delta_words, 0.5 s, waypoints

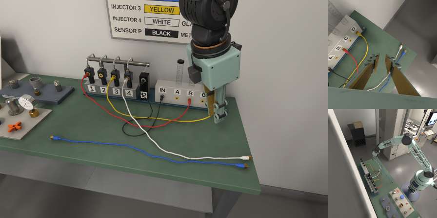R 186 358 445, 30 94 15, 33 5 -94, 26. Base. Camera 508, 2 61 79, 100 -3 0

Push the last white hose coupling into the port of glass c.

R right 112 down 66 near 76 cw 17 tipright 2 B500500500
